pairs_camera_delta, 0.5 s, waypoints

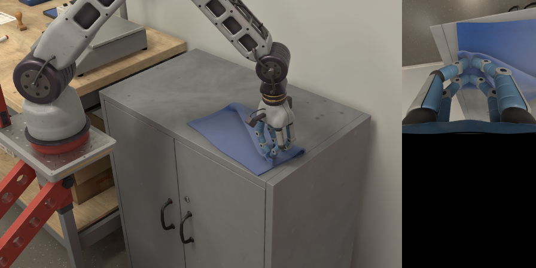R 195 38 1412, 11 81 57, -60 -41 69, 2, tips 18 -6 146, 18 11 146, -18 5 146, -18 -5 146. Base. Camera 1748, -5 -84 -54

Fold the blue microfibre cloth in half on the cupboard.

position x=+0 y=+0 z=+0 rotation rx=+0.0 ry=+0.1 rz=-0.2 grip=+32 thumb thumb_x=+0 thumb_y=-19 thumb_z=+1 index index_x=+0 index_y=+14 index_z=+0 middle middle_x=+0 middle_y=+19 middle_z=+0 ring ring_x=+0 ring_y=-19 ring_z=+0 | base forward=+0 left=+0 turn_left=+0.0
